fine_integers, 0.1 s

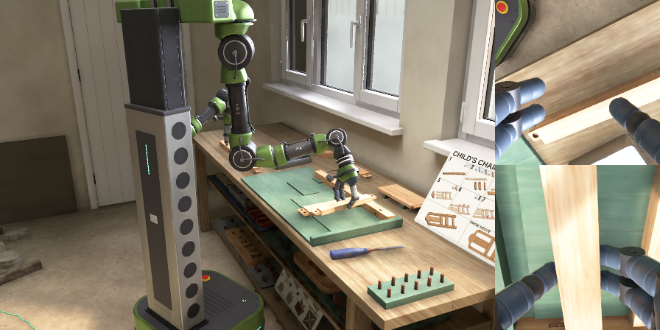R 297 -543 78, 4 5 -100, 31 95 6, 25, tips 0 -21 144, 12 22 146, -12 21 146. L 458 243 140, 0 1 -100, 83 56 0, 51, tips 0 34 145, 12 -34 147, -12 -33 146. Base. Camera -1061 -1422 774, 66 68 -32, 71 -71 -3
29685,-54327,7761,4974,30665,834,2507,0,-2060,14412,1152,2165,14635,-1151,2149,14631,45806,24337,13965,-14643,-27744,-63,5097,0,3449,14537,1151,-3374,14681,-1151,-3342,14619,0,0,0

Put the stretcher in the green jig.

27125,-55653,5591,6326,30490,825,1049,0,880,13078,1151,-702,13348,-1152,-716,13345,45801,24360,13961,-14641,-27740,-64,5111,0,3531,14525,1151,-3363,14687,-1151,-3333,14607,-3,7,0
